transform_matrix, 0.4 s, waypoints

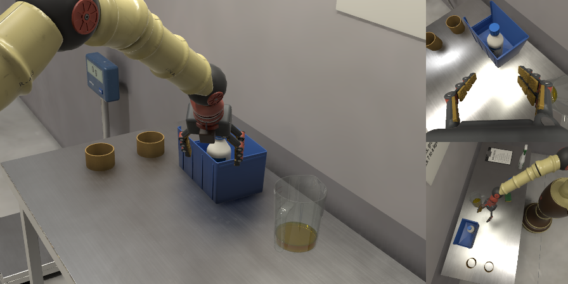R 751 400 187, 35 43 -83, 77 -63 0, 104. Camera 81 -655 845, 48 75 -45, 85 -53 2
matrix: 0.528 0.775 0.347 0.751 0.645 -0.632 0.430 0.400 0.552 -0.003 -0.834 0.187; gripper: 0.104

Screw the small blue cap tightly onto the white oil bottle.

done
